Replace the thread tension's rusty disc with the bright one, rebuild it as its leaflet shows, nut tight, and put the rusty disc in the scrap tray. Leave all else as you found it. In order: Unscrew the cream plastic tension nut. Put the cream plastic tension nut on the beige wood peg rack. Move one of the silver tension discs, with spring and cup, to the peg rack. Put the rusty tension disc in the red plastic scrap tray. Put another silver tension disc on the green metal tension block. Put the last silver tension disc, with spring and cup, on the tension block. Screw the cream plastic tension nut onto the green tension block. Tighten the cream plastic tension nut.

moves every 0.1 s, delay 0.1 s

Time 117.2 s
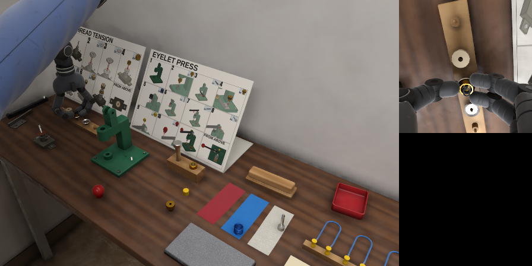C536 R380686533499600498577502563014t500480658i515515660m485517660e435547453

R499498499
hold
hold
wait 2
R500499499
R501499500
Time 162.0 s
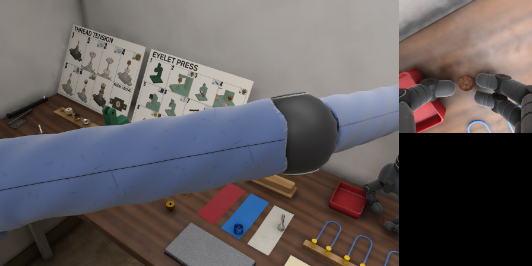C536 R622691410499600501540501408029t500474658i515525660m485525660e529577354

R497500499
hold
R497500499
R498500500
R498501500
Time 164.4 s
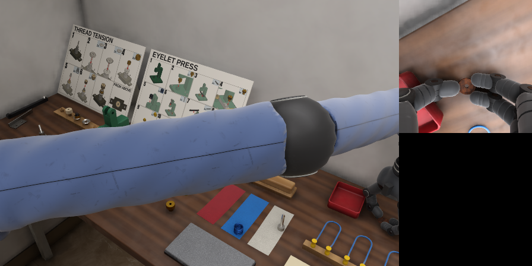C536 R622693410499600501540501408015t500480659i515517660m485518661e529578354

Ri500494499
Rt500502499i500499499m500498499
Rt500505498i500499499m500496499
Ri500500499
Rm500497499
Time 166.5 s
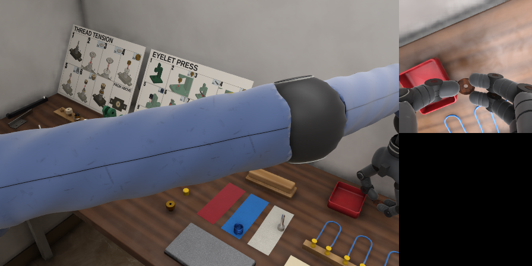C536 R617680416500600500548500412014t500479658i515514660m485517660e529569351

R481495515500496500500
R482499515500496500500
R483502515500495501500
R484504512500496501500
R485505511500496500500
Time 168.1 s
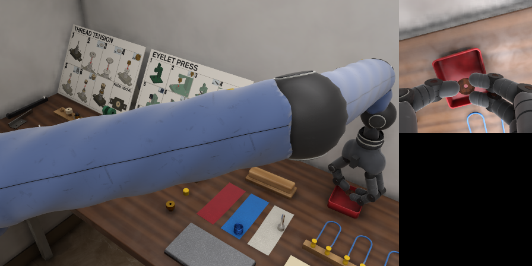C536 R604683427500600500559501419014t500479658i515514660m485517660e529567350

R499498500
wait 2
R498499499
R497500499
R497501500
R497502500
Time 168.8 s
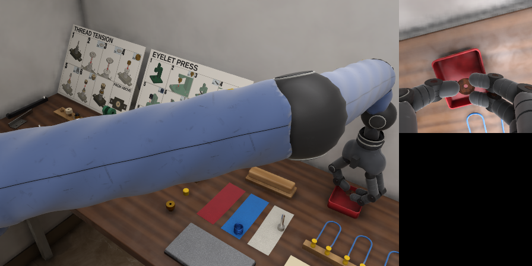C536 R604684427500600500559501419014t500479658i515514660m485517660e529567350

R497503500
R497503500
R497502500
R497502500
hold
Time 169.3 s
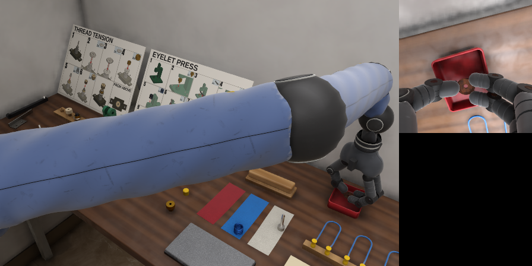C536 R603686427499600500559501419014t500479658i515514660m485517660e529568350

hold
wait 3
R498499500
hold
hold
hold
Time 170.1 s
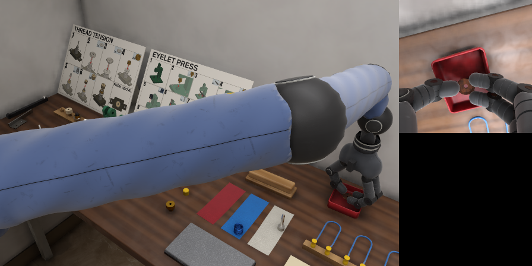C536 R603687427500600500559501419014t500479658i515514660m485517660e529569350

Rt500501500i500500501m500498499
Rt500499500i500499500m500499500
Rt500498500i500502500m500502500
Rt500497500i500503500m500503500
Rt500496500i500506500m500505500
Rt500499500i500506500
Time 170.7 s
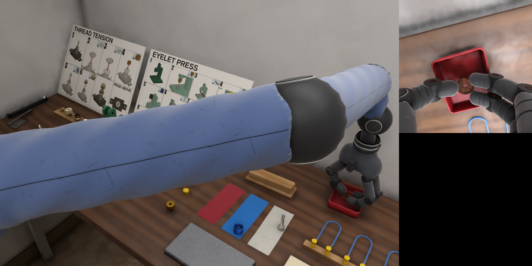C536 R603687427500600500559501419017t500478659i515515660m485518660e529568350

hold
hold
hold
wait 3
R498496499
R498493499
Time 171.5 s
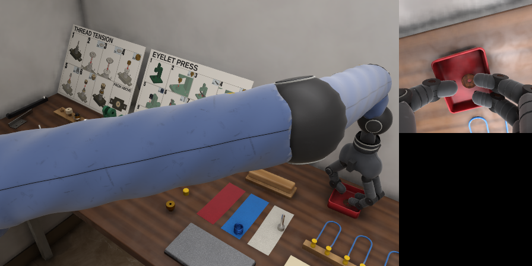C536 R603687427500600500559501419023t500476659i515521660m485522660e529568350

R498488500
R498484500
R498478499
R498476498
R498483498
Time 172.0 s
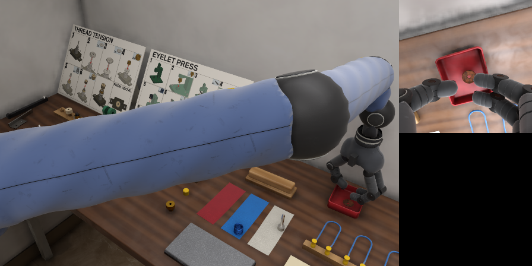C536 R603681427500600500559501419023t500476659i515521660m485522660e529565349

hold
hold
hold
R490489497500498500500t500497500i500504500m500503500
R482479495500496499500t500494500i500506500m500506500
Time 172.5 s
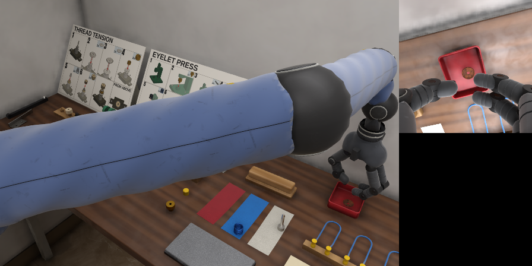C536 R603677427500600500559501419023t500476659i515521660m485522660e529563348

R477474494500496499500
R475475495500496500500
R473477496500495501500t500499500
R471478496500494501500
R470477495500494501500
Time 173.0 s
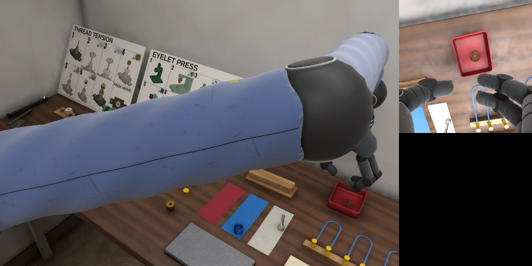C536 R592666424501600501565500424034t500471658i515527660m485527660e529556336

R468476494499494501500
R465476496499494501500e497484488
R463477498500494501500e494477491
R461479498500494501500
R460480499499494501500
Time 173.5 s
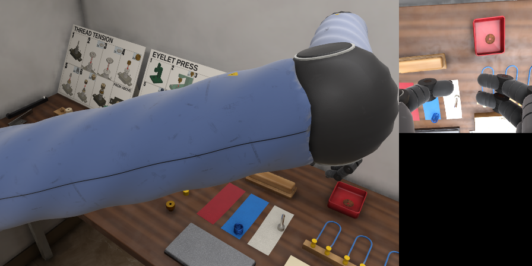C536 R575655422501600501573500432034t500471658i515527660m485527660e527546325

R458480501499494501500
R456481502500493501500e497490493
R453482503500492501500e494482495
R452483504500492501500e493477499
R451483505499493501500
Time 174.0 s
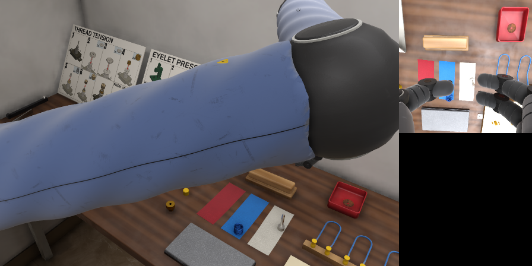C536 R553646423501600501581500442034t500471658i515527660m485528660e525538319

R451483505499493501500
R452485507500492501500
R451484508500492501500e495490505
R450484510500492502500
R448484512499492501500e494485514
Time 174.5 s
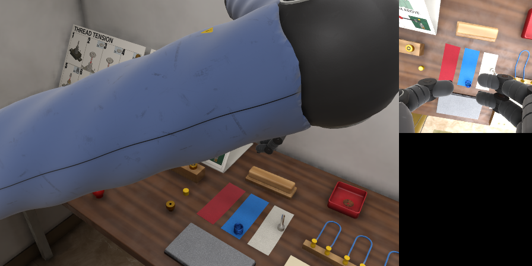C536 R528638426501600500588499453034t500471658i515527660m485528660e522530319

R447485514499492501500e489473519
R445486516500492501500e487473521
R444487517500492501500
R445488518500491501500e492487525
R446489519500491502500
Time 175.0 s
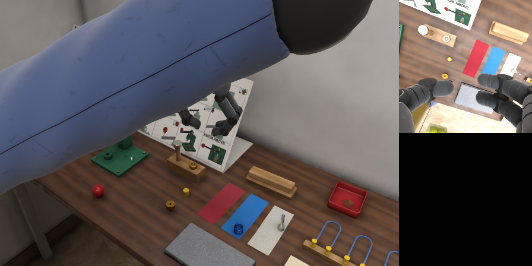C536 R500631433501600500594499467034t500471658i515527660m485528660e516518329

R445489520500491502500
R445491520500492501500e489488532
R446492522500492501500
R445491523500491501500
R445491525500491501500e484489538
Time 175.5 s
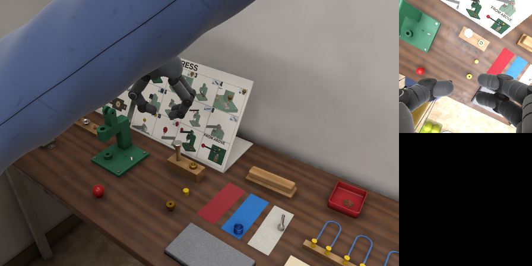C536 R472626444501600500598499482034t500471658i515527660m485528660e509510346

R447492527500491501500
R448494530500491501500
R450496530500492501500e480494542
R452497530501492501500
R454497531501491501500
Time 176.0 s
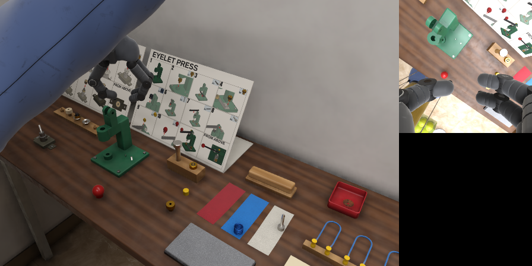C536 R445623458501600499600499498034t500471658i515527660m485528660e498504370

R456498533500492501500e476498541
R457500534500492501500
R457502534501492500500
R459503534501492500500
R461505535501492500500e471504540
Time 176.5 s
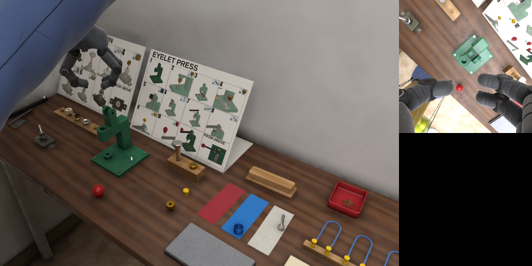C536 R422623476500600499599500514034t500471658i515527660m485528660e483502393

R464509535501492501500
R466512536501492501500
R469516536501493500500
R472519535501493500500
R476521534501493500500e473515533
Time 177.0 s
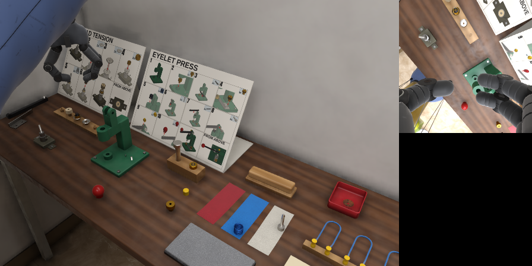C536 R403629495500600499596501528034t500471658i515527660m485528660e467506414

R480524532501493500500
R483527530501493500500
R487529529501493500500
R492532525501494500500
R496534521501494500500
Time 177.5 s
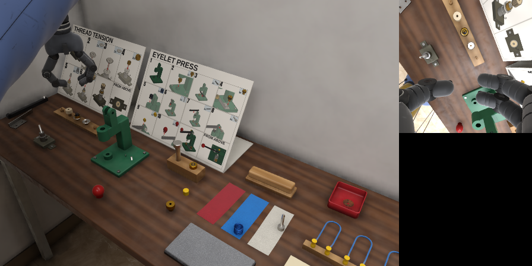C536 R393643513500600498592501540034t500471658i515527660m485528660e453515430

R498535516501494500500
R498534513502494500500
R500535511502495500500
R500534508501495500500e500529514
R501533506501495500500
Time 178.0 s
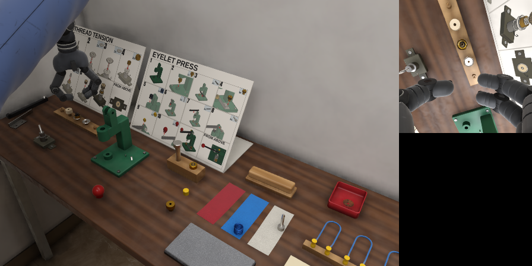C536 R392662522500600499587501550034t500471658i515527660m485528660e449527440

R500531504501495500500
R500529503501495500500
R499527501500496500500
R499516500
R499505499501499499500
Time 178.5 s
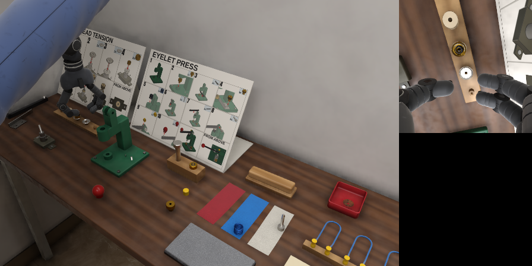C536 R392678524499600499582501557034t500471658i515527660m485528660e448538445

hold
hold
hold
hold
R500500500
hold
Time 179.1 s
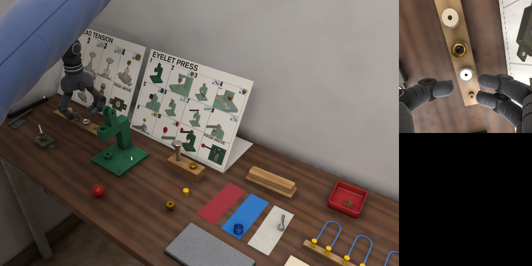C536 R392680524500600499581500558034t500471658i515527660m485528660e448539446

hold
hold
R500502499
R500504499
R499506499
R499506499
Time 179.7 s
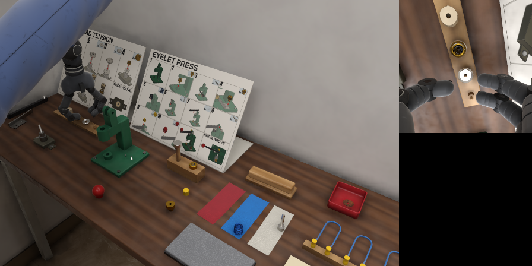C536 R392681524500600499581500558034t500471658i515527660m485528660e448540446

R499507499
R500507499
R500508499
R500508499
R499507499
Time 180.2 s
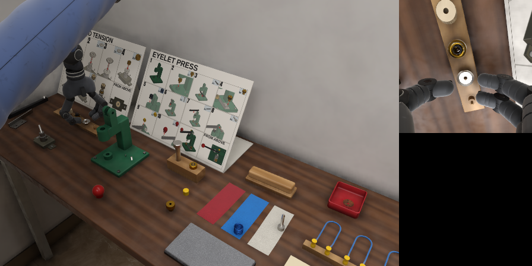C536 R393686524500600499581500558034t500471658i515527660m485528660e448543447

R499506499
R499505499
R499504499
R499502499
hold
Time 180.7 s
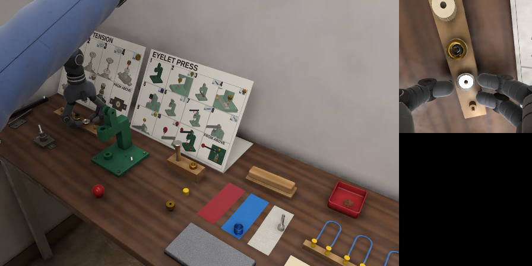C536 R393689524500600499581500558034t500471658i515527660m485528660e448545448

hold
R499498500501500499500
R499498501
R499498501501500499500
hold
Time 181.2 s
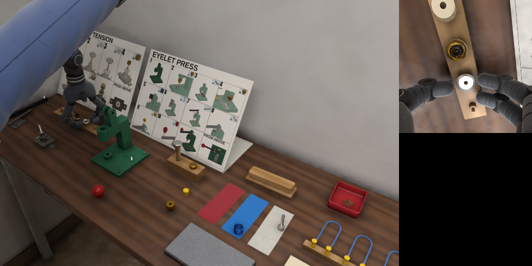C536 R392689524501600500581499558034t500471658i515527660m485528660e448545448

hold
Rt500505500i500495500m500495500
Rt500506500
Ri500495500m500495500
Rt500503500i500495500m500495500
Rt500498499i500499499m500499499
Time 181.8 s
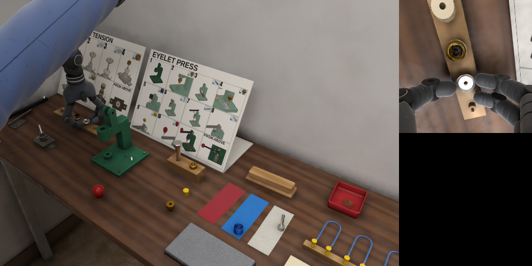C536 R393689524501600501581498558025t500476659i515523661m485523660e447545448

Rt500499499i500499499
hold
Rt500502500i500498500m500498500
Rm500498500
hold
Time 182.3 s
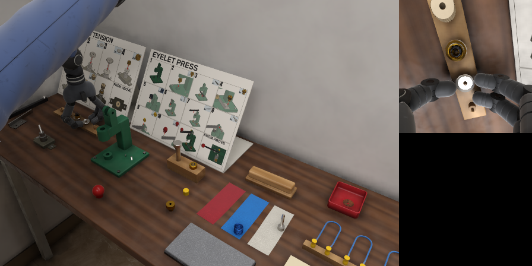C536 R393689524501600501581498558025t500475658i515522660m485522659e447545448

Ri500497499
Rt500502500
Rm500499500
Ri500498499
Rt500500499i500499500m500499500
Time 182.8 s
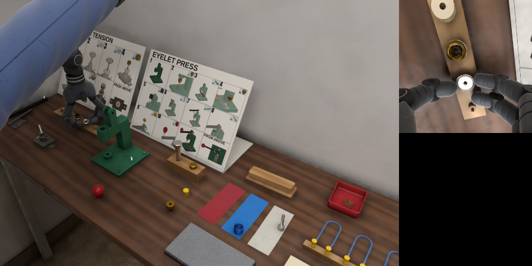C536 R392689524501600501581498558022t500476659i515521660m485520659e447545448

Rt500499500i500501500m500501500
Rt500497500i500503500m500503500
Rt500497500m500504500
hold
Rt500499500i500502500m500503500
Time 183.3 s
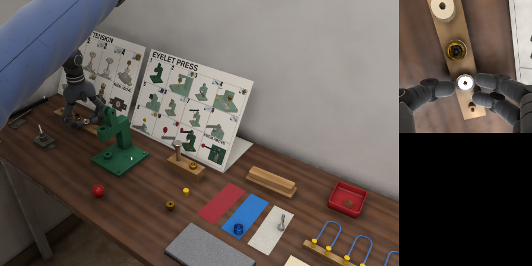C536 R393689524501600501581498558028t500473658i515524661m485522659e447545448

Rt500501500
hold
R500500499i500500499
R500501499
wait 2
R499499500
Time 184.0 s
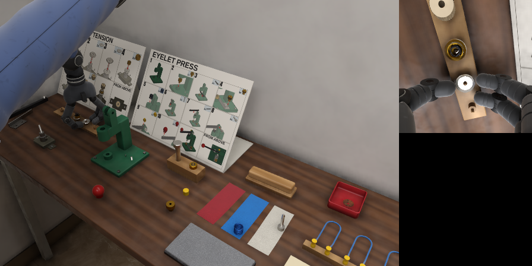C536 R393690524501600501581498558029t500474658i515525660m485524659e447545448

hold
hold
Rt500504500i500496500m500497500
Rt500505500m500496500
Ri500496500
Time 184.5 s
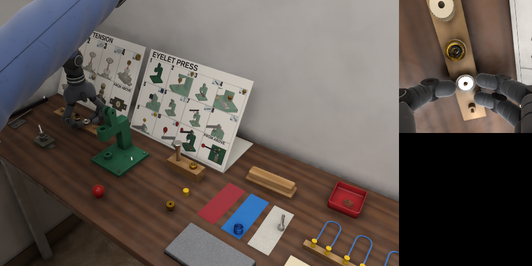C536 R393690524501600501581498558026t500475658i515524660m485523659e447545448

Rt500499500i500501500m500501500
Rt500500499i500500499m500501500
Rt500501499i500498499m500500501
Rm500499500
hold
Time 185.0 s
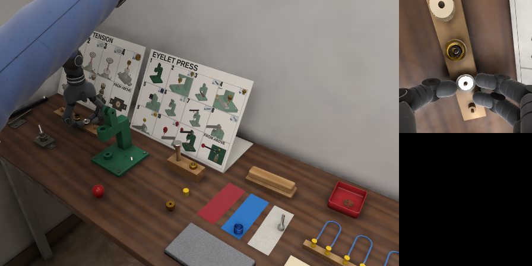C536 R393690524501600501581498558024t500476658i515523660m485522660e447545448

hold
hold
R499498499
hold
R499497499
